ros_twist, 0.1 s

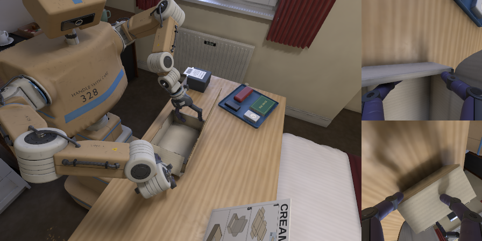R 485 -158 83, -15 58 -80, -82 37 43, 66, tips 0 -42 146, 0 41 146. L 473 127 67, 44 14 -89, 89 8 46, 67, tips 0 43 146, 0 -41 146. Base. Camera 645 -485 736, -23 64 -73, 91 41 7

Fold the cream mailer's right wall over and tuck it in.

right_twist: {linear: {x: -0.007, y: 0.133, z: -0.003}, angular: {x: -0.23, y: -0.27, z: -0.37}}
right_gripper: {position: 0.067}
right_thumb: {thumb_x: 0.000, thumb_y: 0.000, thumb_z: 0.000}
right_index: {index_x: 0.000, index_y: 0.000, index_z: 0.000}
left_twist: {linear: {x: 0.000, y: 0.000, z: 0.000}, angular: {x: 0.00, y: 0.00, z: 0.00}}
left_gripper: {position: 0.052}
left_thumb: {thumb_x: 0.000, thumb_y: 0.000, thumb_z: 0.000}
left_index: {index_x: 0.000, index_y: 0.000, index_z: 0.000}
cmd_vel: {linear: {x: 0.000, y: 0.000}, angular: {z: 0.00}}
